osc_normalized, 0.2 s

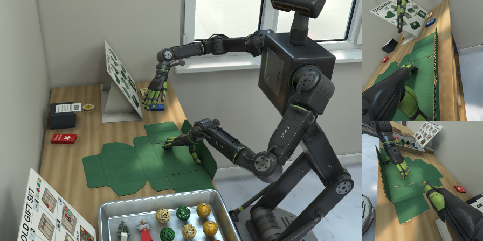R 483 -295 900, -17 14 -98, 66 75 -1, 28, tips 56 104 74, 26 141 101, 4 154 102, -17 142 101, -40 123 85. L 440 -6 797, 1 -1 -100, -59 80 -1, 96, tips 14 37 106, 21 -130 107, 4 -132 107, -13 -131 105, -30 -124 84. Base. Camera 737 1356 1791, -17 -84 -51, -98 19 2

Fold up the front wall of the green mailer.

[0.000, 0.000, 0.000, 0.000, 0.000, 0.000, 0.41, 0.000, 0.000, 0.000, 0.000, 0.000, 0.000, 0.000, 0.000, 0.000, 0.000, 0.000, 0.000, 0.000, 0.000, 0.000, -0.112, -0.033, -0.002, 0.007, 0.007, -0.015, -1.00, 0.007, -0.004, 0.004, 0.000, 0.000, 0.000, -0.002, 0.004, 0.006, 0.000, 0.000, 0.000, 0.000, 0.000, 0.000, 0.000, 0.000, 0.000]
